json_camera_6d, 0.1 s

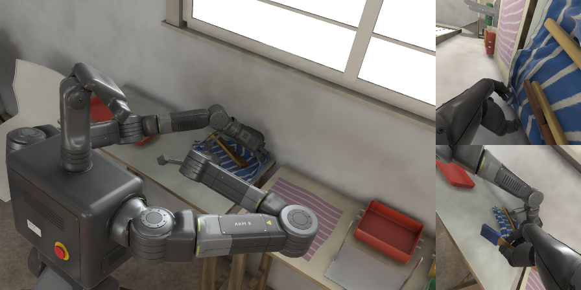R -46 103 1253, 1 66 75, 23 -74 64, 0, tips 30 49 121, 26 60 127, 5 47 124, -10 43 56, -22 42 51. L 141 21 1466, 37 30 88, -75 -46 47, 51, tips 15 -13 124, 24 -79 125, 7 -79 126, -10 -41 65, -21 -39 59. Base. Camera 1757, 7 -77 -64
{"right": {"position": [-0.046, 0.103, 1.253], "rotation": [-0.972, -0.168, 0.162, 0.233, -0.736, 0.636], "gripper": 0.000, "thumb": [0.030, 0.049, 0.121], "index": [0.026, 0.060, 0.127], "middle": [0.005, 0.047, 0.124], "ring": [-0.010, 0.043, 0.056], "little": [-0.022, 0.042, 0.051]}, "left": {"position": [0.141, 0.021, 1.466], "rotation": [-0.545, 0.837, -0.053, -0.752, -0.460, 0.473], "gripper": 0.051, "thumb": [0.015, -0.013, 0.124], "index": [0.024, -0.079, 0.125], "middle": [0.007, -0.079, 0.126], "ring": [-0.010, -0.041, 0.065], "little": [-0.021, -0.039, 0.059]}, "base": [0.000, 0.000, 0.000]}

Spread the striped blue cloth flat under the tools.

{"right": {"position": [-0.046, 0.103, 1.253], "rotation": [-0.972, -0.167, 0.162, 0.233, -0.736, 0.636], "gripper": 0.000, "thumb": [0.020, 0.079, 0.101], "index": [0.017, 0.031, 0.114], "middle": [0.005, 0.043, 0.122], "ring": [-0.010, 0.043, 0.057], "little": [-0.021, 0.041, 0.051]}, "left": {"position": [0.141, 0.021, 1.466], "rotation": [-0.545, 0.837, -0.052, -0.752, -0.460, 0.473], "gripper": 0.050, "thumb": [0.015, -0.014, 0.124], "index": [0.024, -0.080, 0.125], "middle": [0.007, -0.079, 0.126], "ring": [-0.010, -0.040, 0.066], "little": [-0.021, -0.039, 0.059]}, "base": [0.000, 0.000, 0.000]}
